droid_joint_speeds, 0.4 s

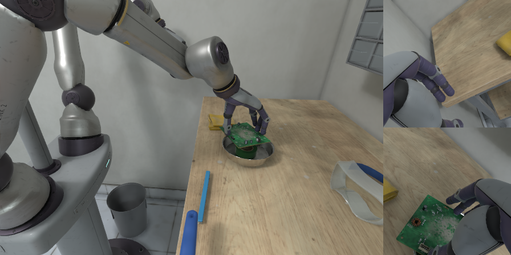R joints -27 36 100 -46 21 45, 586 1 82, -3 11 -99, 95 32 1, 79, tips 19 21 140, 29 120 135, 5 113 138, -18 116 134. L joints 6 -12 116 -23 37 3, 380 402 191, 0 0 -100, -100 -4 0, 38, tips 17 -24 137, 25 -78 138, 5 -79 138, -14 -79 134. Camera 453 -533 372, 0 88 -47, 100 0 0

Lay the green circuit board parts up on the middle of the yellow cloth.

[-0.37, 0.22, -0.03, -0.72, 0.26, 1.26, 0.39, 0.000, 0.000, 0.000, 0.000, 0.000, 0.000, 0.000, 0.000, 0.000, 0.000, 0.000, 0.000, 0.00, 0.00, 0.00, 0.00, 0.00, 0.00, 0.64, 0.000, 0.000, 0.000, 0.000, 0.000, 0.000, 0.000, 0.000, 0.000, 0.000, 0.000, 0.000]
